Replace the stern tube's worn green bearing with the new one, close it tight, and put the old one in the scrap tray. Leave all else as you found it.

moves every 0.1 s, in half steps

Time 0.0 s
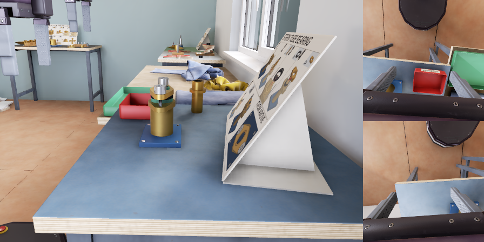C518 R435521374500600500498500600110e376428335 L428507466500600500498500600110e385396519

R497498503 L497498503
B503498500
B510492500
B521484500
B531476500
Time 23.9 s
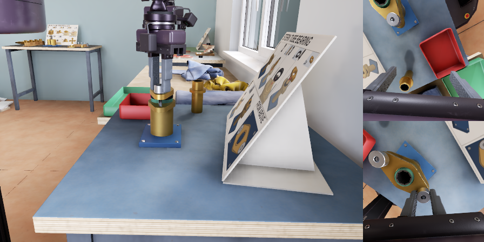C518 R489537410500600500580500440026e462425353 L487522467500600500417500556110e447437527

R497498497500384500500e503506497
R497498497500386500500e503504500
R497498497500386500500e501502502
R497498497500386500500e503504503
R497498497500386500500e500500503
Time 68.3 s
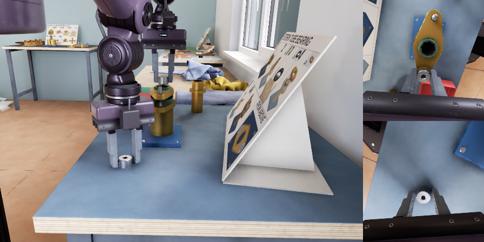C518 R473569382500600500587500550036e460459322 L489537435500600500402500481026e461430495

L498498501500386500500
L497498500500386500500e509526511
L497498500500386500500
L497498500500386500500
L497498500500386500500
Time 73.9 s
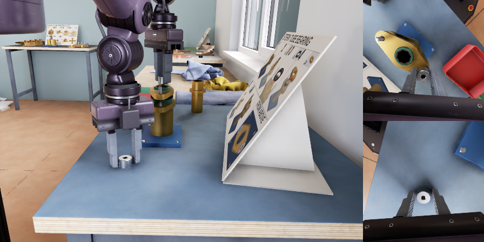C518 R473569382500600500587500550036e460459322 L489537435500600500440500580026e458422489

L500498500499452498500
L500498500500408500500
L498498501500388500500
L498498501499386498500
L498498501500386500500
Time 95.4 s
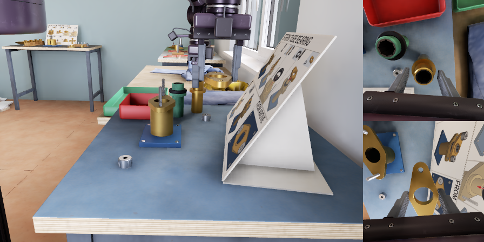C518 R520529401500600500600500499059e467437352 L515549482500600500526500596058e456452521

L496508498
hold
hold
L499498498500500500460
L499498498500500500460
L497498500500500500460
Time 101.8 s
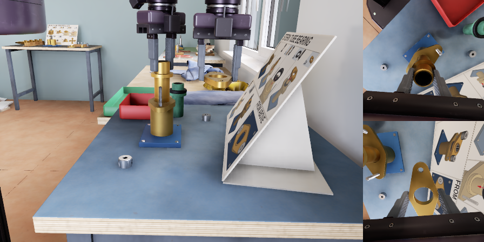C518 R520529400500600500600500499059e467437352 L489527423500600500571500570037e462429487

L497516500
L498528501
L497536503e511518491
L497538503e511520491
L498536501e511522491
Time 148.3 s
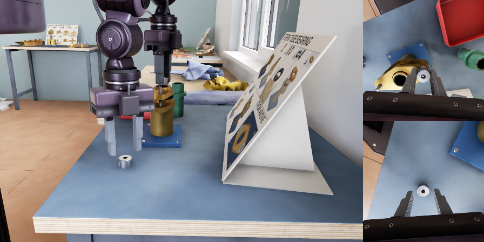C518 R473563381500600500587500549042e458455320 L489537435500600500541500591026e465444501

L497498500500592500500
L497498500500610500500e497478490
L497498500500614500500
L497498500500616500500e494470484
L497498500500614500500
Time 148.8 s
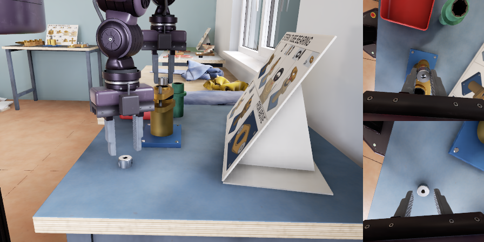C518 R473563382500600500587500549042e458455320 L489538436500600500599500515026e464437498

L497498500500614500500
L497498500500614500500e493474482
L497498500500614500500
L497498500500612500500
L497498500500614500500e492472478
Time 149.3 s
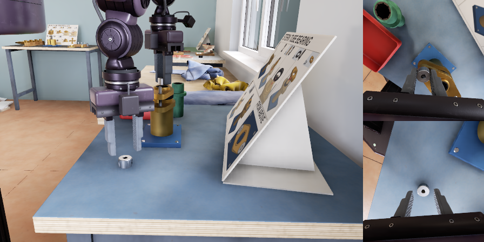C518 R473563382500600500587500549042e458455320 L489538435500600500559500419026e461430494

L497498500500614500500
L497498500500614500500e496486485
L497498500500614500500
L497498500500614500500e502502496
L497498500500614500500e504506499
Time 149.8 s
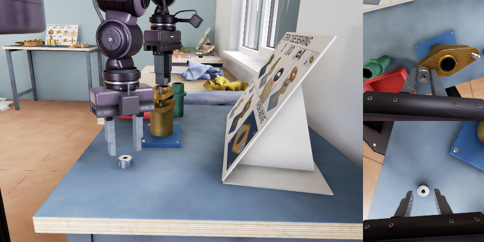C518 R473563381500600500587500549042e458455320 L489538435500600500446500416026e460425491

L497498500500614500500e502504496
L497498500500614500500e503504497
L497498500500614500500e502500496
L497498500500614500500e503504497
L497498500500614500500e503506500
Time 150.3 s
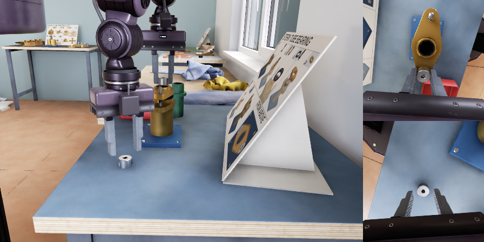C518 R473563381500600500587500549042e458455320 L489538435500600500400500497026e460425491

L497498500500616500500e502504496
L497498503500616500500e503504497
L497500503500608500500e502500496
L498500501500568500500
hold
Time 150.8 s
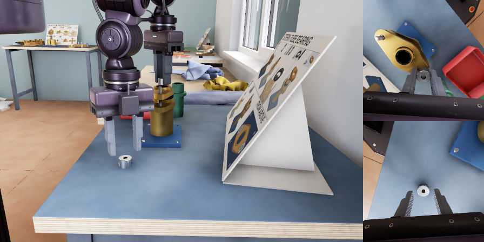C518 R473563381500600500587500549042e458455320 L489538435500600500439500579026e460425491

L498500501500506500500
hold
hold
R498506501 L498500501500502500510
R498514501
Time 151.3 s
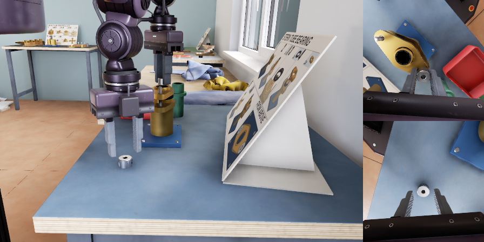C518 R473563381500600500587500549042e458455320 L489538435500600500439500580026e460425491

R497522500
R497526500
R498520501 L498498501
R498512501
hold
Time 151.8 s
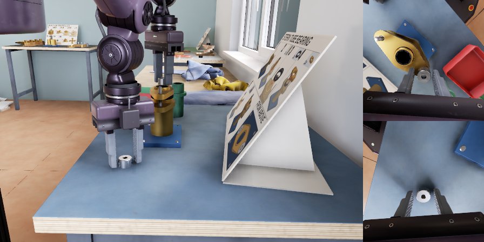C518 R473569381500600500587500549042e459458321 L489538435500600500440500580036e460425491

R497500503
R498498501500500500460
R498500501500500500460
R498500501500500500460
hold
R498498501499500498470
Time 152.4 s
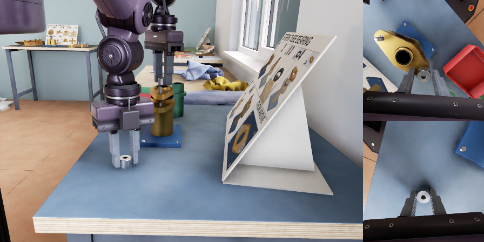C518 R473570381500600500587500549027e459459322 L489538435500600500440500580036e460425491

hold
hold
hold
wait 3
R498484501 L497486503
R498464501 L498470504500498500522
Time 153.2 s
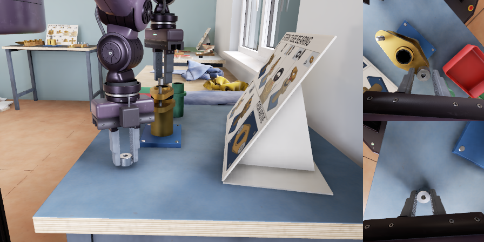C518 R474568381500600500587500549026e459458321 L489537435500600500440500580036e459424491

R499434506500496500500 L501460517499492498500
R502410512500490500500 L505462537500484500500
R508398522500486500500 L515476565500476500500
R515398534498484501500 L523498590500472500500e487518566
R524404548498480501500e509444536 L525516602500470500500e494546580
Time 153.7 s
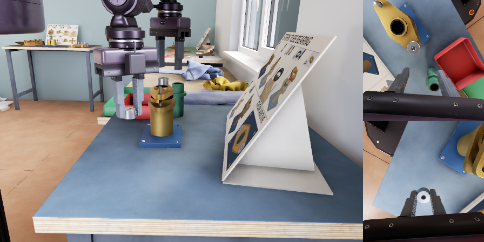C518 R476542387500600500581500559026e457446321 L493530451500600500425500567058e454422503

R530414558500478500500e515444550 L526530600500472500500e496558576
R536428572500476500500e519440570 L521536584500474500500e499558561
R541444578500472500500e525448583 L512538565502476499500e498548541
R538474575500470500500e526474582 L508532540502482499500e501530520
R531502563500470500500 L503522519502488499500
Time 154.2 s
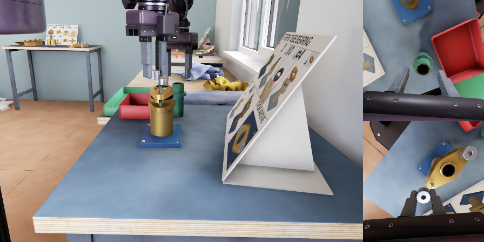C518 R487529407500600499563501578026e462433339 L498540470500600500413500549058e453435518

R519518536502478499500 L500510503
R507522512502488499500
R500514500
L497498497
hold
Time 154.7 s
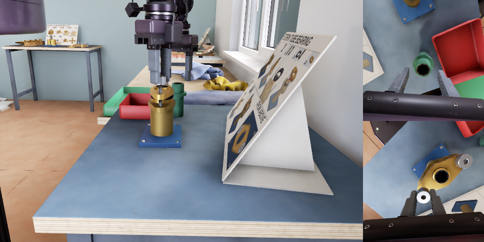C518 R489532410500600500556500583026e465434346 L498541470501600500412500548058e453436518

hold
hold
hold
R496498495 L497498497
hold
R497500497 L497498497
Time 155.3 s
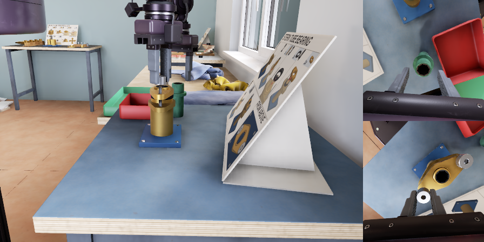C518 R489532410500600500556500583026e465434345 L498541469501600500412500548058e453436518

hold
R499498498
hold
hold
R499502498
R499504498
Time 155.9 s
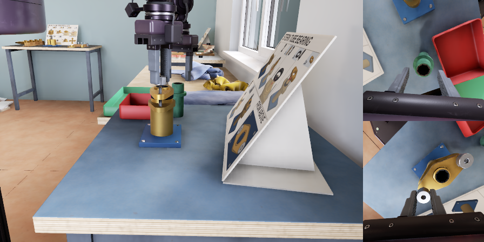C518 R489533409500600500556500583026e465434345 L498541469501600500412500548058e453436518

R496506498
R497506500
R497506500
R499506498
R499508498
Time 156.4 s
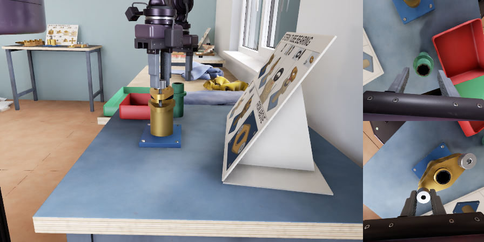C518 R489535409500600500556500583026e465436345 L498541469501600500412500548058e453436518

R497508500
R497508500
hold
hold
R496502498500548500500
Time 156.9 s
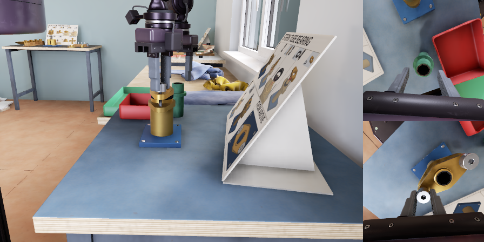C518 R489536409500600500556500583026e466436346 L498541469501600500412500548058e453436518

R496502498500596500500
R496502498500612500500
R496502498500616500500e506520495
R496502498500616500500e503504503
R496502498500616500500
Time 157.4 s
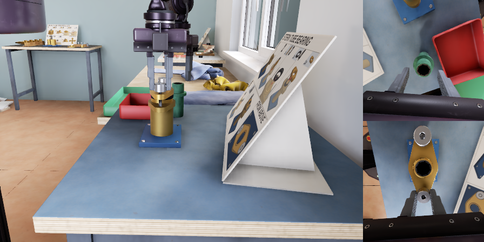C518 R489536409500600500600500507026e467441344 L498541469501600500412500548058e453436518

R496502498500616500500e500500500
R496502498500614500500
R496502498500614500500e501504502
R496502498500616500500e501500504
R496502498500616500500
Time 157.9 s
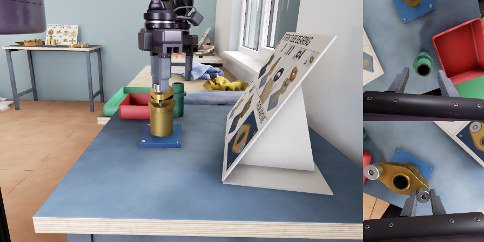C518 R489537410500600500553500415026e467441344 L498541469501600500412500548058e453436518

R496502498500616500500e501502502
R496502498500614500500
R496502498500614500500e501498504
R496502498500616500500e501498504
R496502498500614500500e501500504
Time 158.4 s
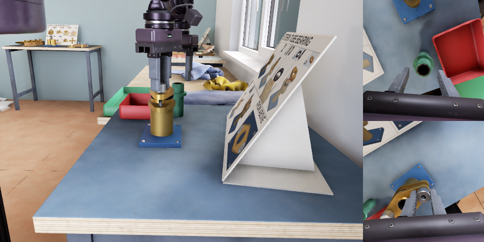C518 R489537410500600500439500421026e467441344 L498541469501600500412500548058e453436518

R496502498500614500500e502504506
R497502500500614500500e503506503
R497502500500614500500e502502506
R497502500500614500500e503506503
R497502500500614500500e501500502
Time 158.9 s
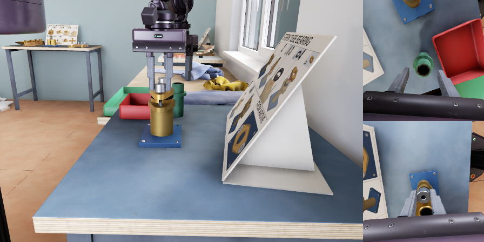C518 R489537410500600500401500517026e467441344 L498541469501600500412500548058e453436518

R497502500500614500500e503504500
R497502500500616500500e501502502
R496502498500606500510e501502502
R496502498500566500508
hold
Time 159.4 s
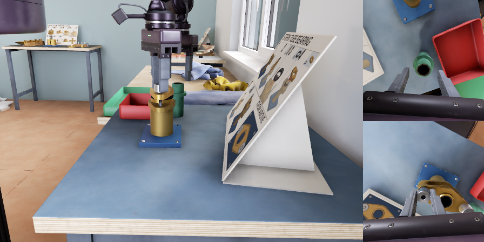C518 R489537410500600500453500588026e467441344 L498541469501600500412500548058e453436518

hold
hold
hold
hold
hold
R499500498502492499500
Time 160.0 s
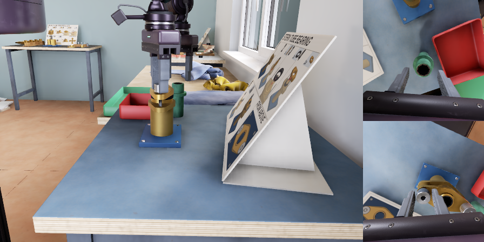C518 R489537410500600500456500590034e467442344 L498541469501600500412500548058e453436518

R499498498500452500500
R499498498500408500500e496478511
R497498500500390500500
R497498500500386500500e493472514
R497498500500386500500
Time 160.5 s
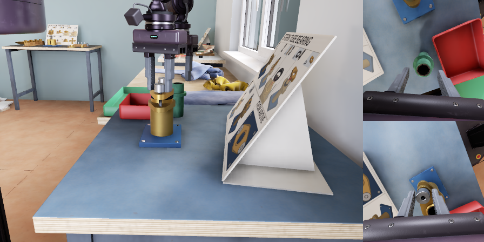C518 R489537410500600500405500532034e466436346 L498541469501600500412500548058e453436518

R499496498500386500500
R499498498500386500500e493472516
R499500498502386499500
R497498500502386499500
R496498498500386500500e491472520
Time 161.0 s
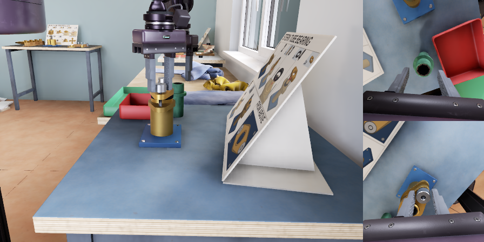C518 R489537409500600500421500439034e464429349 L498541469501600500412500548058e453436518

R497498497500386500500
R499498498500386500500e494484515
R497498500500386500500e498492510
R497498500502386499500e501502502
R499498498502386499500e501502502
